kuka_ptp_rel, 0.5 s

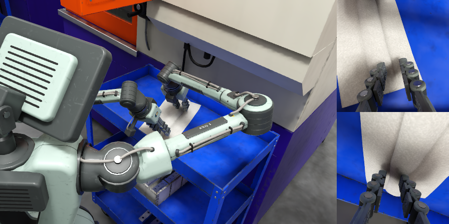R joints 117 68 -122 110 64 -73 -105, 598 -412 760, 45 -31 -84, 48 87 -7, 24. L joints 73 -15 -77 90 47 -82 69, 443 -332 762, 35 -47 -81, -53 -81 24, 24. Torso joints 202. Camera -370 -254 1450, 80 -9 -60, -4 -99 10

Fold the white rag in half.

R: PTP_REL {A1 0.15, A2 -2.71, A3 1.27, A4 -1.22, A5 1.69, A6 -1.24, A7 0.61}
R: GRIP(52.3)
L: PTP_REL {A1 2.10, A2 0.76, A3 0.85, A4 -0.36, A5 1.59, A6 -1.67, A7 -1.54}
L: GRIP(52.2)
